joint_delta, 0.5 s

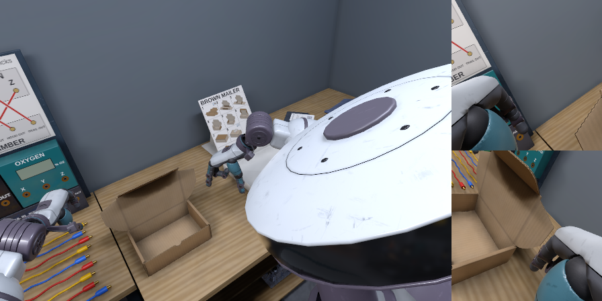R joints 72 53 -42 118 66 -74 18, 670 -175 133, -5 7 -100, 82 57 0, 70, tips 22 -2 154, 21 122 155, 9 54 93. L joints 72 62 -44 110 52 -41 32, 800 278 186, 37 -25 -89, -87 24 -43, 30, tips 21 -23 153, 22 -93 154, 9 -54 93. Torso joints 453. Base. Camera 16 202 808, 70 -42 -57, -56 -82 -9

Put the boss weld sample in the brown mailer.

R499502501504500500502513t500489498i500508497m500500500 L499502501504499500503499t500501500i500500500m500500500 B497500500
